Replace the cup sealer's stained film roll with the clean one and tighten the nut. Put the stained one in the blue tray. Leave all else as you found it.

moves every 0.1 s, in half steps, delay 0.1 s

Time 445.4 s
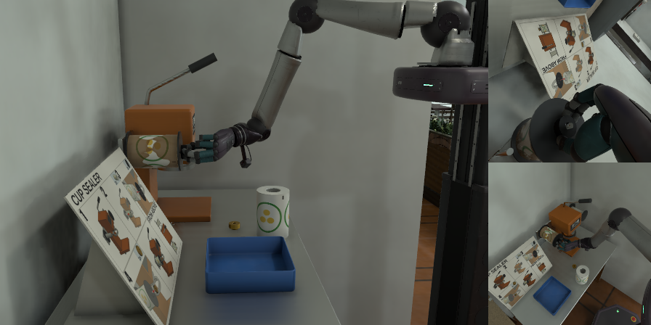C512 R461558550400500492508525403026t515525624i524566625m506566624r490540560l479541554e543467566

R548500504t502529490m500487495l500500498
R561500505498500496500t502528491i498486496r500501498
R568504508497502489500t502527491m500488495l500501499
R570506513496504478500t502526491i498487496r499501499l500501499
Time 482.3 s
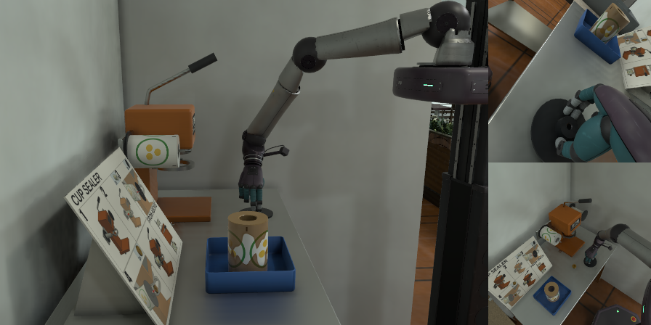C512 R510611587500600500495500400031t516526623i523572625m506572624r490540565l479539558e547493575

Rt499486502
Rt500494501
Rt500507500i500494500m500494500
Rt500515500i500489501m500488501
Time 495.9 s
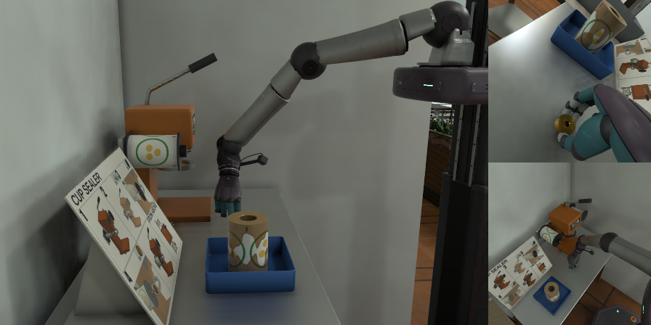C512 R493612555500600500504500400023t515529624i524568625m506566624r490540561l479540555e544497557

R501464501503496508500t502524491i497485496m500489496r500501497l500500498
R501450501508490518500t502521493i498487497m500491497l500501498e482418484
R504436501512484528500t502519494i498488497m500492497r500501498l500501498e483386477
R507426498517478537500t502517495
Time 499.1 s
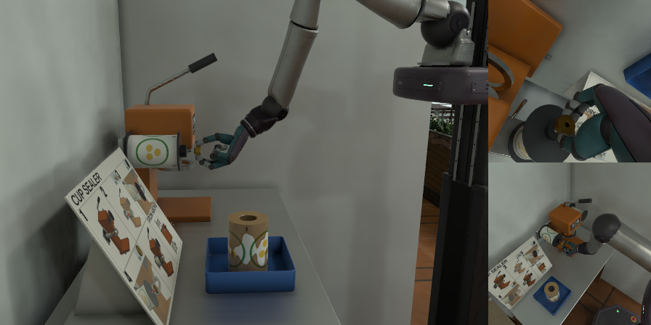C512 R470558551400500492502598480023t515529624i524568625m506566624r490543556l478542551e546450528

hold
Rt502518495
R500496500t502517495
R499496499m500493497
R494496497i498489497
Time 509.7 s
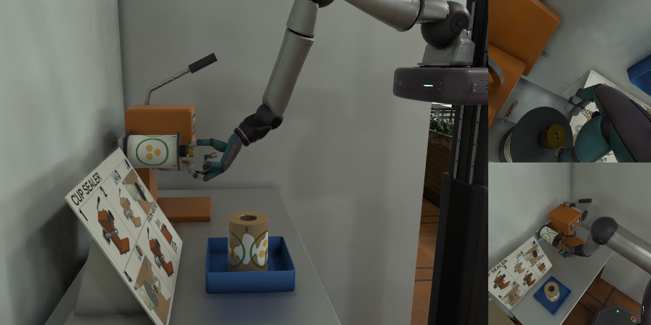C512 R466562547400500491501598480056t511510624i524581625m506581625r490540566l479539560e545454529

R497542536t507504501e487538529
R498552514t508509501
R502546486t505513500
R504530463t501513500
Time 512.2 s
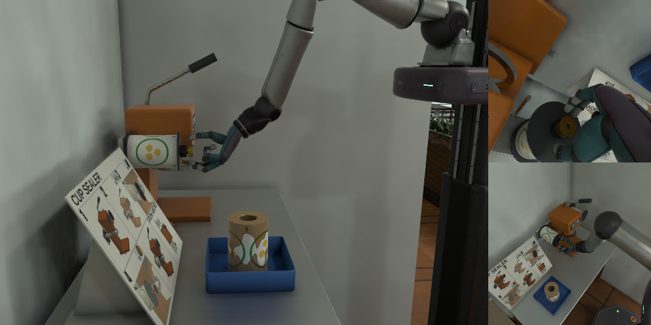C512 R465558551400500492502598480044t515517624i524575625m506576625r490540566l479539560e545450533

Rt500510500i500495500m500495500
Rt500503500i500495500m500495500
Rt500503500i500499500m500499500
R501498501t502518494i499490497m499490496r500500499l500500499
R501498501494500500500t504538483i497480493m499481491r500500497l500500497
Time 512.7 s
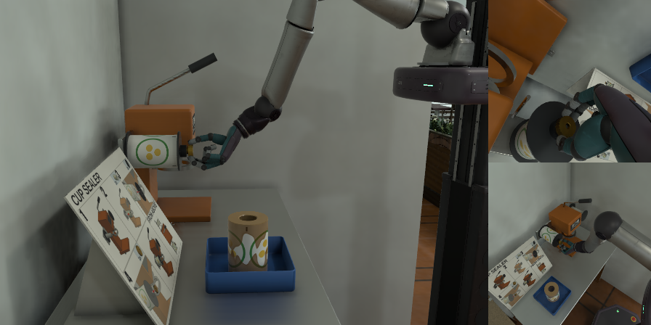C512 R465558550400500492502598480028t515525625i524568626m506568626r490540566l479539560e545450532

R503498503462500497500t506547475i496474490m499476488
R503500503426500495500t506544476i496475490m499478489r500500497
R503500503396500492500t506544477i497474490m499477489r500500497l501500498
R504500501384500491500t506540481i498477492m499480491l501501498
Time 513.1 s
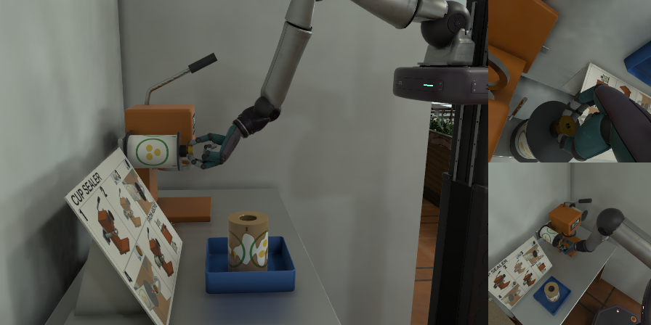C512 R465558550400500492503593464023t514528624i522567625m507566624r490540563l479539557e545449540

R504500501379498492500t505535485i499480494m499483493r500500497l501501498
R503502503377498492500t506529488i498485495m495485494r500500497l500500498
R503500500377498492500t506522493i499489497m498489496l500500498
R503500500377498492500t506515496i498492498m500493498r500501497l500500498
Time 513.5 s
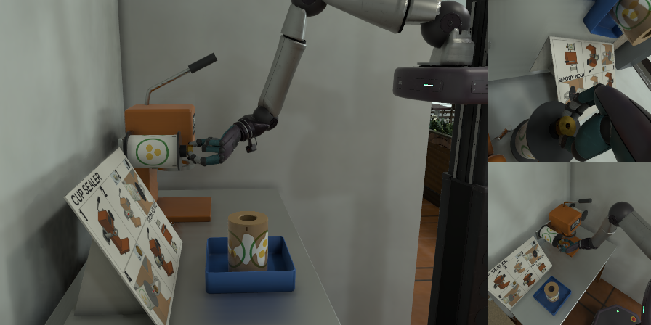C512 R465558551400500493506552415023t512528624i524566625m506566625r490540560l479540554e544458564

R504500501377498492500t506511497i498494498m500495498l500501498
R504500501384498494500t506510498i498495499m500496499
R503500503416498496500t505512497r499501499l500501499
R504500501453500498500t506518495i499491497m500492497r499502499
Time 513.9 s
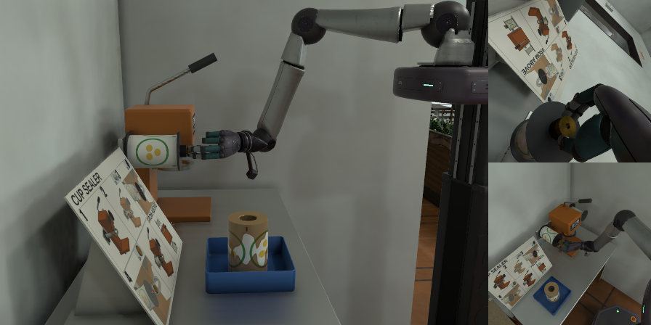C512 R465558550400500493507486401025t513526624i524566625m506566625r490541557l479541552e546476578

Rt507527490i498485495m499487495
Rt507530489i498484495m499486494
R504500501497500500500t507532487i497483494m499485494
hold
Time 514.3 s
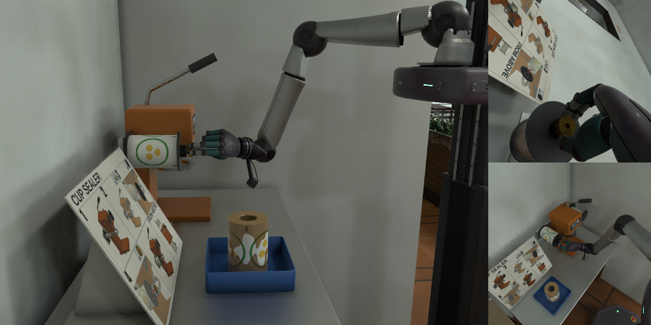C512 R465558551400500492507467406023t514527624i524566625m506565625r490542556l478541551e547482580

Rt507530488m500486494
Rt507528490i498484495m500487495
Rt503514496i499492498m500493498
R506500500t499500500i500499500m500499500
Rt500498500i500502500m500502500
Rt500496500i500504500m500504500
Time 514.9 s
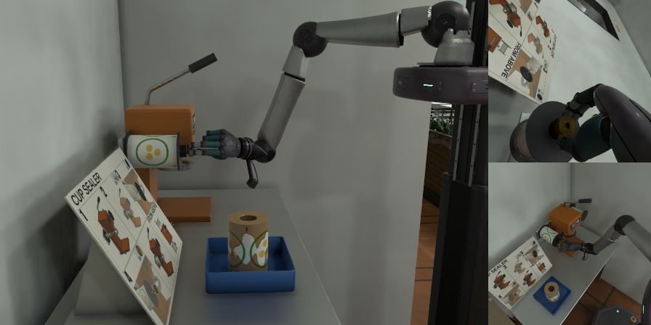C512 R465558551400500492507466406025t513526624i524567626m505566626r490543556l478541551e547482580

R504500498t501493500i500508500m500508500r500499502l500499502
Rt501493500m501508499r500499504l500499504
R501498499521500503500t501496501i500503500m501505500l500499503e497482497
R501498499558500505500t501499500m501501500r500499506l501498503
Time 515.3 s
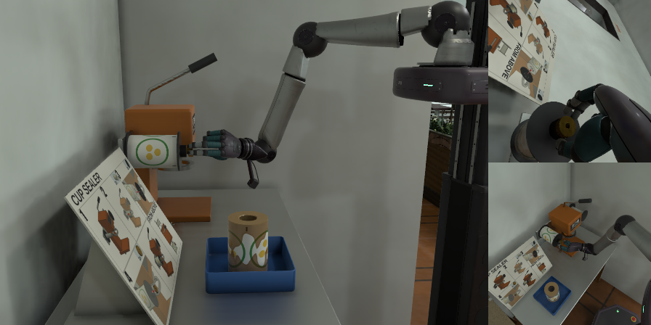C512 R466558551400500492507466406040t514520624i524575626m506574625r490541559l478540554e547482580

R501496499595500506500l501498503
R503496500615500508500r500499505
R503496500625500509500r500500502
R503496500626500507500r500500502l500500502
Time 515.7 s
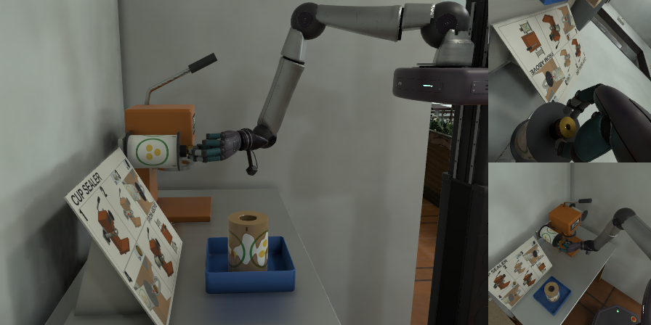C512 R466558550400500492507516402040t515519624i524574626m506574625r490540565l479538557e545470575

R503494500628500509500
R504496501626500507500
R504496501606500505500l500501501e504440384
R504496501568500503500
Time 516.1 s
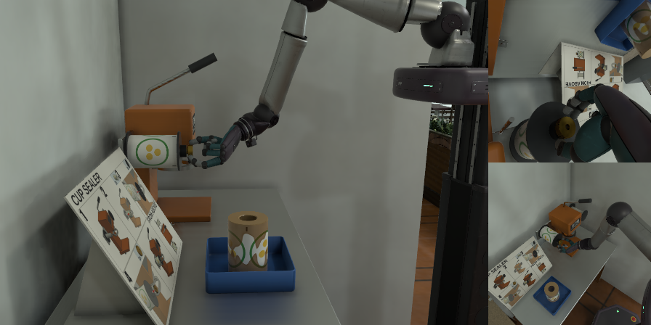C512 R466558551400499492505577436040t515519624i524574626m506574625r490540566l478538559e544454557

hold
hold
hold
hold
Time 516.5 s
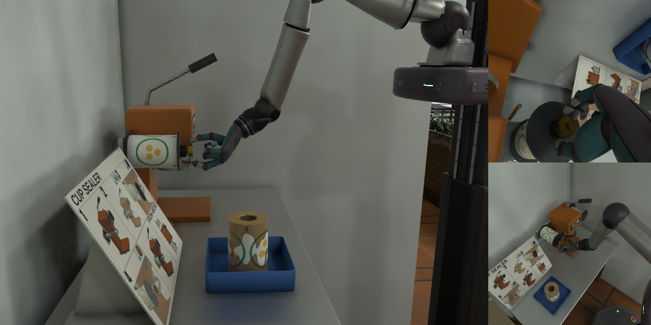C512 R466558551400500492504589454040t515519624i524574626m506574625r490540566l478539560e544449547

R500500497t500505500i500494500m500495500
R497500497t500510500
Ri500494500m500495500
R500498497t500499500i500494500m500495500
Rt500497500m500495500
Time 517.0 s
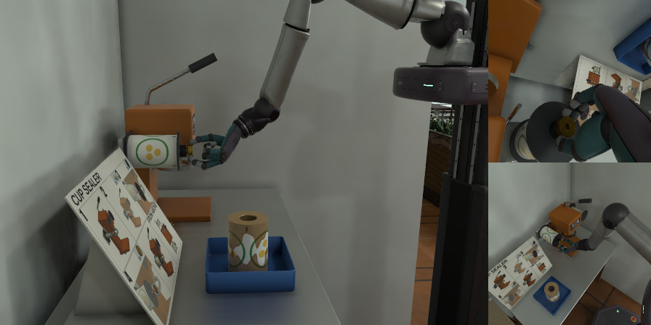C512 R465558551400500492504589454029t515525624i524569626m506570625r490540566l478539560e544450547

R501498499493500499500t502520494i499490497m500491497r500500499l501500499
R501498499462500497500t505542482i497482493m499484492r500500497l501500497
R503498500422500496500t507552472i496475489m499478488
R503500500392500493500t507548475i496476490m499479489r500500497l501500497
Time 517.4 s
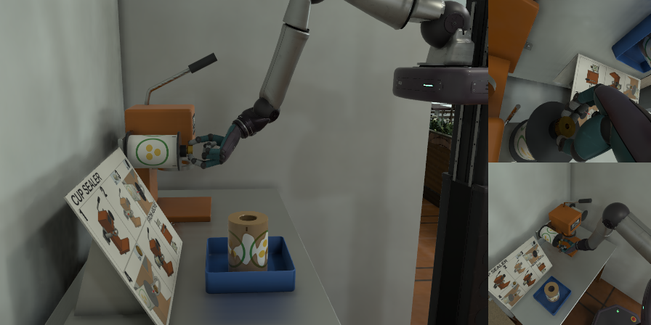C512 R465558550400500492504586449024t515526624i524565625m507565625r490540565l479539559e544450549

R503500500378500491500t507546476r500500497l501500498
R504498498374498493500t509542480i496481492m495481491l501501498
R504496498374498493500t511535486i497485495m495484494r500500497l500500498
R504494498372498494500t513527491i497490497m497487496l500500498
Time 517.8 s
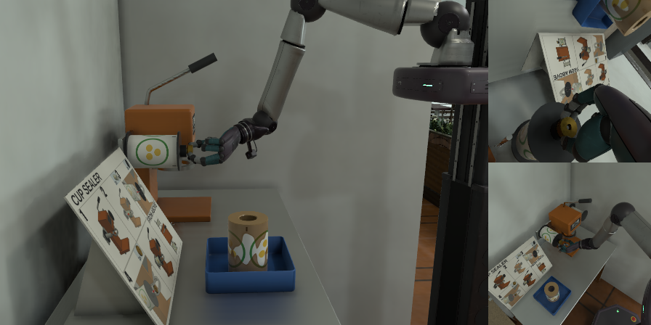C512 R465558551400500493507539408022t508528623i525562625m509567625r490540561l479540555e544461568

R504492498378498494500t513520495i498494498m499491497r500501497l500500498
R504492498411500497500t512514497i498497499m500494498r500501497l500501498
Rt511511498i498499499m499495498l500501498
Rt509510498i498497499m500494498r500501498
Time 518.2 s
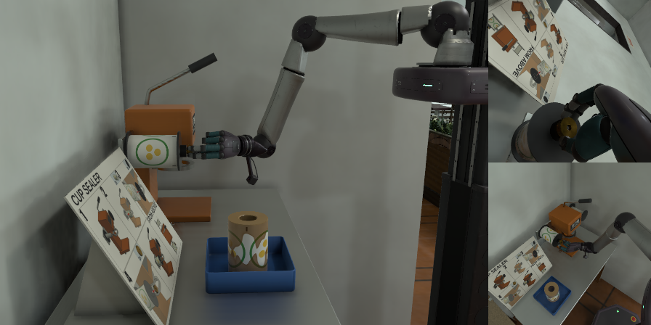C512 R465558550400501492507475404024t511527624i525564625m506567625r490541558l479540553e547480580

R504502498t507513497i498492498l500501499
Rt507521494i498488497m500494498r499502499
Rt508531489i497483495m500489496
Rt504516496i499491498m500495498r500501500
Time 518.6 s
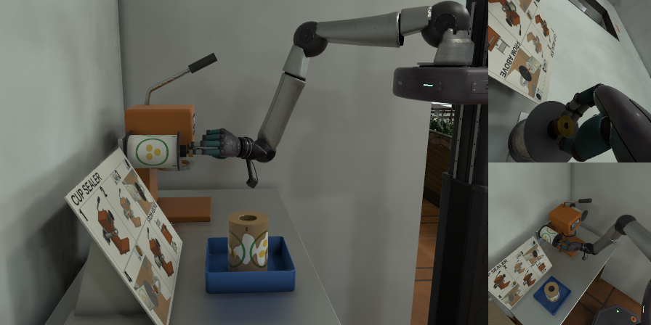C512 R465557551400499492507466406023t514527624i524566626m506563624r490543556l478541551e548482581

Rt500499500i500501500m500501500r501499500
Rt500497500i500503500m500503500
R506504500t501495500i500505500m500505500r500499500
R506504500t501490500i500511500m500511501r500499502l500499502
R506502500500500500500t502481500i500517500m500520501r500497503l500498504
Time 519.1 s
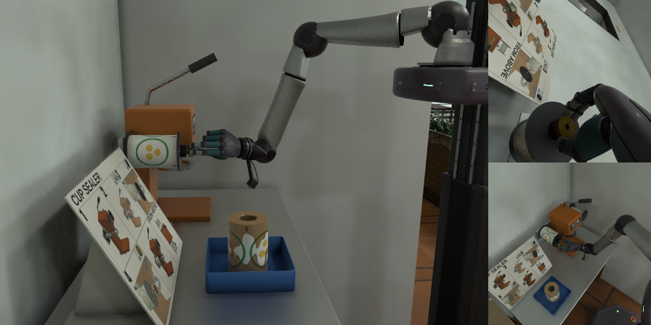C512 R466558550400500492507466406031t514523624i524570626m506568624r491542557l478541551e548482581

R508500500t501486500m500516501r500499506l500499503
R513498501t500493500m500509500l501499505
R523496502t500499500r500500503
R536496503r500500502l501499504
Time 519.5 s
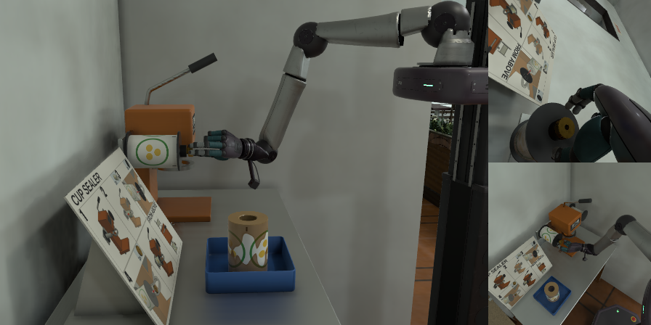C512 R467558550400500492507466406062t515508624i524585626m506585625r491540562l479539556e548483581

R554496503r500500502l500500502e508486521
R571496503
R581496504r499500502l500500501
R582498505
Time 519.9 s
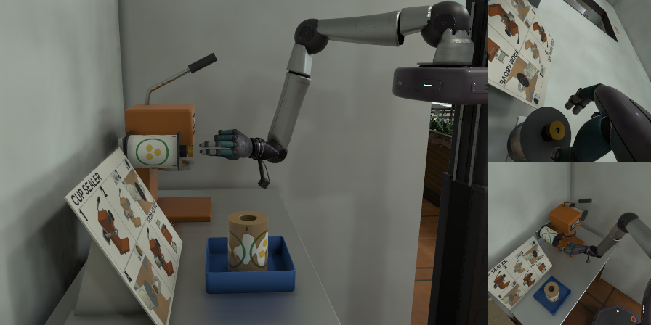C512 R475558551400500493507466406062t515508624i524586626m506585625r491540565l479539559e549480584

R572500504
R555500505
R537500501
hold
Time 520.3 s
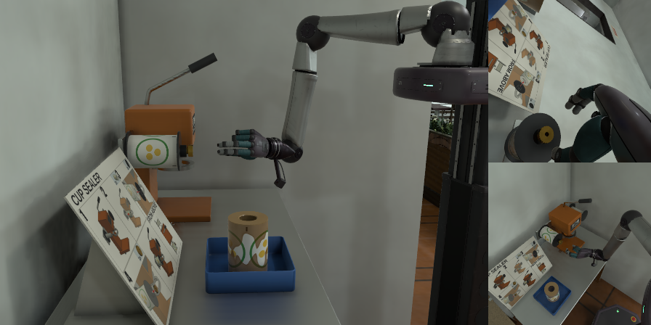C512 R486558552400500492507466406062t515508624i524586626m506585625r490540566l479539560e550478587

hold
hold
hold
hold
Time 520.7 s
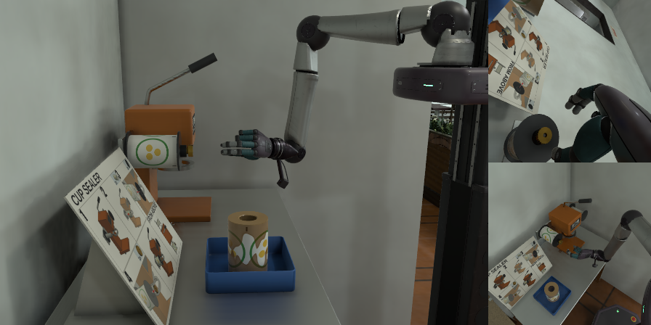C512 R488558552400500492507466406062t515508624i524586626m506585625r490540566l479539560e550477587

hold
hold
hold
hold
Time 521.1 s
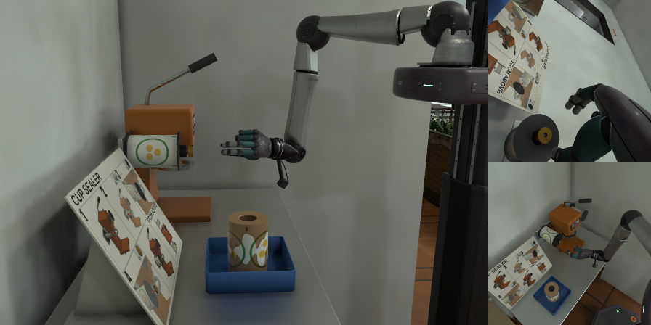C512 R488558552400500492507466406062t515508624i524586626m506585625r490540566l479539560e550478587

hold
hold
hold
hold
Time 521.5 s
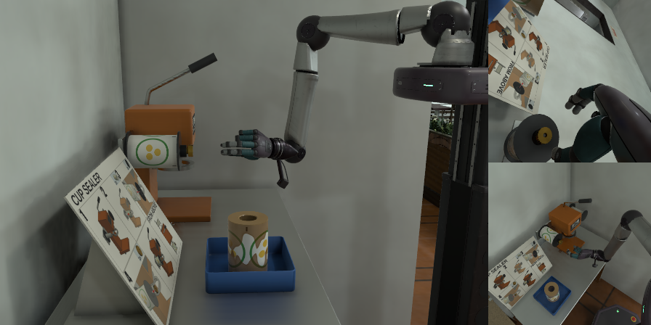C512 R488558552400500492507466406062t515508624i524586626m506585625r490540566l479539560e550478587

done
